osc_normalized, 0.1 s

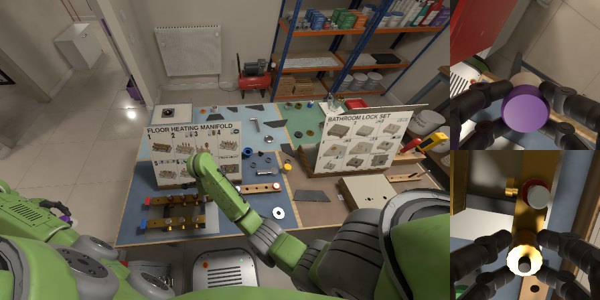R 394 48 110, 0 1 -100, 98 19 0, 21, tips 19 -18 146, 18 18 146, -18 17 146, -18 -18 146. L 300 558 208, 0 0 -100, 86 51 0, 21, tips 18 19 145, 18 -18 145, -18 -17 145, -18 18 145. Base. Head -6 54. Camera 105 -5 844, 58 -6 -81, -10 -100 0

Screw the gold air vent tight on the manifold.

[0.000, 0.000, 0.000, 0.000, 0.000, 0.000, 0.60, 0.000, 0.000, 0.000, 0.000, -0.008, 0.002, 0.000, 0.000, 0.000, 0.000, 0.000, 0.000, 0.000, 0.000, 0.000, 0.000, 0.000, 0.000, 0.90, 0.000, 0.000, 0.000, 0.000, 0.000, 0.000, 0.000, 0.000, 0.000, 0.000, 0.000, 0.000, 0.000, 0.000, 0.000, 0.000, 0.000]
